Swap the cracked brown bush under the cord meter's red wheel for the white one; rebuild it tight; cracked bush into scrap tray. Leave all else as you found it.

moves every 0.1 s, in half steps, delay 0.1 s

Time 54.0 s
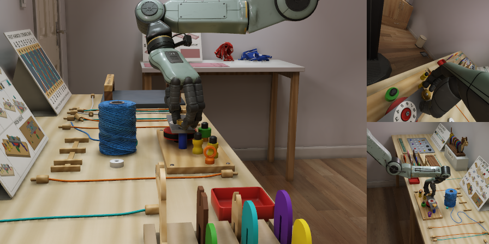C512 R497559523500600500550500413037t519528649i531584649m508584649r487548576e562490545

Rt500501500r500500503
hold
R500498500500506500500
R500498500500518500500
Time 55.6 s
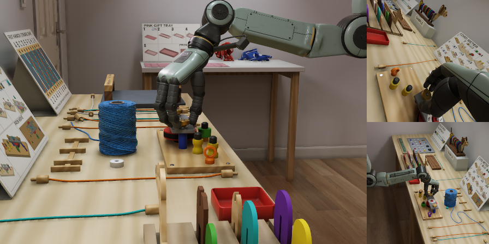C512 R497559523500600499422500438036t519529649i531583649m508584649r487548579e602512545

R500500500502558501500
R500500500502558501500
R500500500502556501500
R500502500501556502500
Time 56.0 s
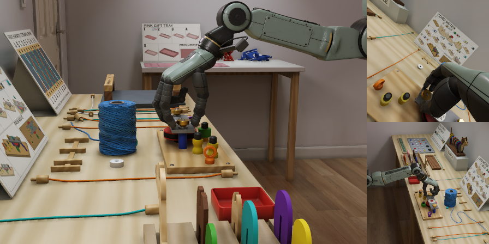C512 R497559523500600500401500485036t519529649i531583649m508584649r487548579e610513542

R500502500500556500500
R500502500502556499500
R498500499502558499500
R499500498502560499500
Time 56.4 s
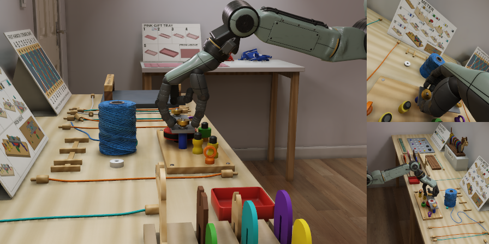C512 R497559523500600500404500528036t519529649i531583649m508584649r487548579e611513540

R500502500502562499500
R500500500502566499500
R500500500501570498500
R499502498501574498500
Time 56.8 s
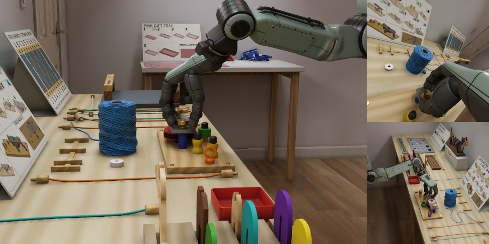C512 R497559523499600500430500571036t519529649i531583649m508584649r487548579e604512535

R499502498501578498500
R499500498501582498500
R500500500501578498500
R500500500501570498500
